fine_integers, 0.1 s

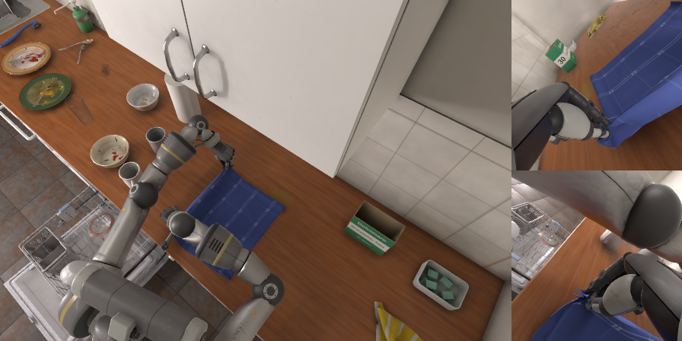R 544 205 80, 1 5 -100, 11 99 5, 0, tips 11 31 105, 20 43 106, 5 43 106, -8 36 47, -18 35 43. L 842 214 81, 1 -11 -99, -8 99 -11, 0, tips 13 -32 106, 20 -42 105, 7 -41 106, -8 -36 47, -18 -35 43. Camera 430 -286 1125, 39 33 -86, 63 -78 -2
54371,20518,8012,1726,31316,824,0,1128,3143,10519,1993,4313,10574,490,4331,10571,-849,3635,4697,-1834,3536,4279,84176,21350,8092,-1227,31304,-1764,0,1313,-3177,10632,2025,-4188,10546,676,-4076,10555,-848,-3598,4680,-1808,-3473,4276

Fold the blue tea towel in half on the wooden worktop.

54470,17844,10182,2149,31311,778,0,1455,5066,9829,1773,3506,10249,440,3525,10167,-858,3657,4682,-1781,3456,4258,84368,18742,10249,-1088,31354,-1452,0,1396,-5422,9805,1816,-3454,10272,461,-3315,10153,-896,-3547,4717,-1749,-3397,4342
